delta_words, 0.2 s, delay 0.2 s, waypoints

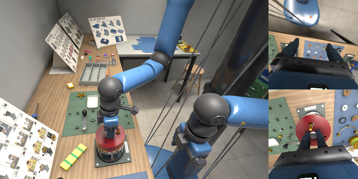R -51 507 363, 0 100 0, 21 0 -98, 25. L 202 453 244, 0 100 0, 21 0 -98, 94. Base. Camera 645, 6 61 79, 100 -9 0

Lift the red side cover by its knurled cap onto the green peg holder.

R up 14 tipaway 0 close 25 L right 0 B500500500
